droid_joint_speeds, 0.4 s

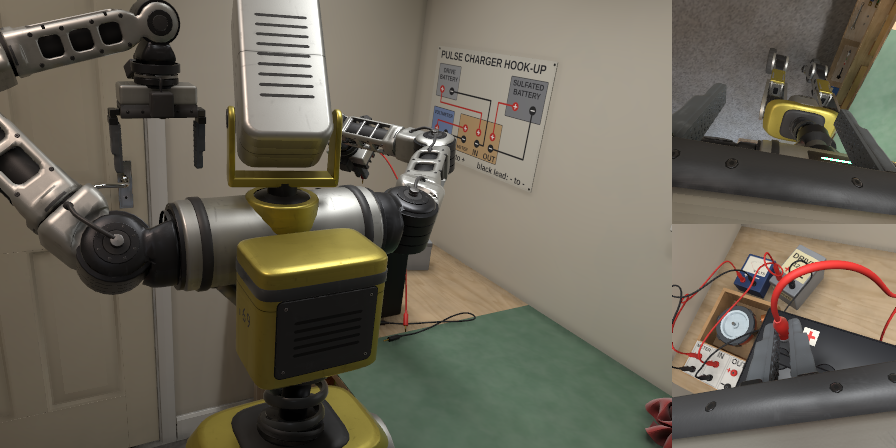R joints 104 47 -104 71 -126 84 -95, 611 -466 356, 37 -63 -69, -86 -50 0, 11. L joints 141 41 -83 117 144 -105 86, 231 131 517, 0 0 -100, 0 -100 0, 110. Torso joints 476. Base. Camera -643 282 754, 82 -45 -35, -45 -89 7

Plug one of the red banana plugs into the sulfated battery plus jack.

[-0.12, -0.11, -0.01, -0.29, 0.01, -0.16, -0.08, 1.00, 0.00, 0.00, 0.00, 0.00, 0.00, 0.00, 0.00, 0.00, 0.000, 0.000, 0.000, 0.000]
